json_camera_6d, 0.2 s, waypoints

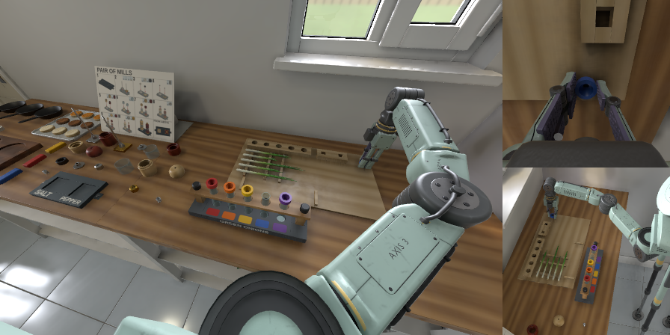R 453 -26 687, 0 71 71, 25 -68 69, 30. Base. Camera 499, 0 -71 -71
{"arm": {"position": [0.453, -0.026, 0.687], "rotation": [-0.969, -0.175, 0.174, 0.246, -0.685, 0.686], "gripper": 0.030}, "base": [0.000, 0.000, 0.000]}

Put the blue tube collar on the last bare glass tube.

{"arm": {"position": [0.450, -0.046, 0.664], "rotation": [-0.968, -0.175, 0.182, 0.252, -0.684, 0.684], "gripper": 0.025}, "base": [0.000, 0.000, 0.000]}
